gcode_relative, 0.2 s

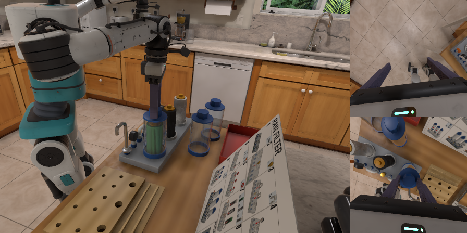R 350 -388 205, -1 0 -100, -41 -91 0, 58. L 460 252 295, 0 0 -100, 21 -98 0, 128. Base. Camera 163 -1021 536, 33 82 -47, 93 -35 5

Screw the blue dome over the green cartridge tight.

T1 G91 G1 X0.3 Y0.2 Z0.1 A0.1 B0.0 C23.6 S57.7
